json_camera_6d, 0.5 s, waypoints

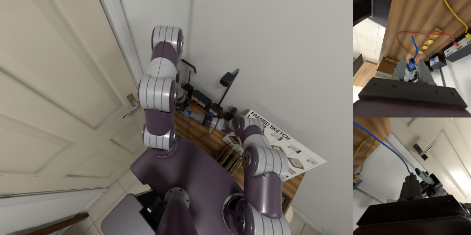R 102 -17 823, -92 -35 17, -32 45 -83, 3. L 69 -35 821, 39 55 74, 39 -83 41, 32. Base. Camera 932, 0 -44 -90
{"right": {"position": [0.102, -0.017, 0.823], "rotation": [-0.215, 0.825, 0.523, -0.325, 0.445, -0.835], "gripper": 0.003}, "left": {"position": [0.069, -0.035, 0.821], "rotation": [-0.836, -0.125, 0.534, 0.386, -0.826, 0.410], "gripper": 0.032}, "base": [0.000, 0.000, 0.000]}

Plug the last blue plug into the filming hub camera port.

{"right": {"position": [0.102, -0.017, 0.823], "rotation": [-0.380, 0.897, -0.224, -0.079, -0.273, -0.959], "gripper": 0.000}, "left": {"position": [0.069, -0.035, 0.821], "rotation": [-0.836, -0.126, 0.534, 0.385, -0.828, 0.408], "gripper": 0.032}, "base": [0.000, 0.000, -0.001]}
